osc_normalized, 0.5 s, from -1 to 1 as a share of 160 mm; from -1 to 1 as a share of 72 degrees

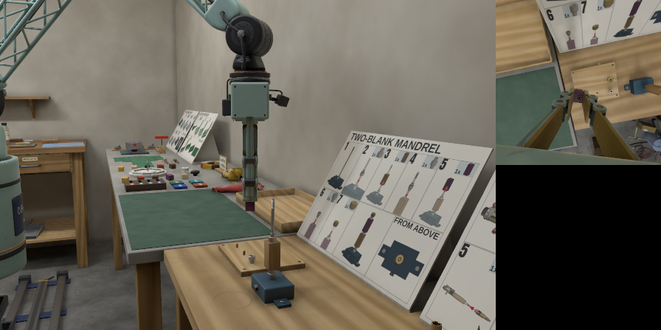R 708 -543 140, 0 0 -100, -32 -95 0, 21. Camera 394 -1458 346, 32 94 -15, 95 -32 0

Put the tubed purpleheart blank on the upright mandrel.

[-0.050, -0.336, 0.219, 0.001, 0.003, 0.090, 0.86]
